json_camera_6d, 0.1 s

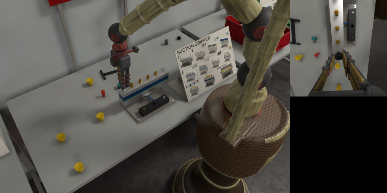R -108 -68 1192, 1 69 72, 59 58 -56, 27. Base. Camera 1018, -1 -69 -72
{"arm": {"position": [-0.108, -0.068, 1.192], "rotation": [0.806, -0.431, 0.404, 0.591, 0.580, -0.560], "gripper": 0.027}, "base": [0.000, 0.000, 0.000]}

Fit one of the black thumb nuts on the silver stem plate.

{"arm": {"position": [-0.107, -0.069, 1.193], "rotation": [0.806, -0.432, 0.404, 0.591, 0.580, -0.560], "gripper": 0.019}, "base": [0.000, 0.000, 0.000]}
